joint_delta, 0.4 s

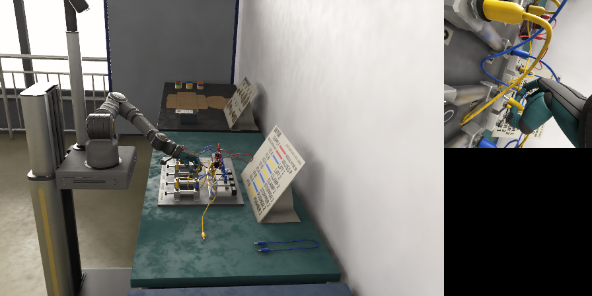R joints 87 -82 112 141 -6 -34 25, 466 8 89, 48 -67 -56, 82 58 0, 1, tips 17 28 90, 18 47 92, 6 38 52. Torso joints 592. Base. Camera 403 -1470 832, 10 92 -39, 99 -8 6

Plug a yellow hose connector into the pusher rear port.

R489461521492581515476499t501509496i499490494m500501499 B500500500
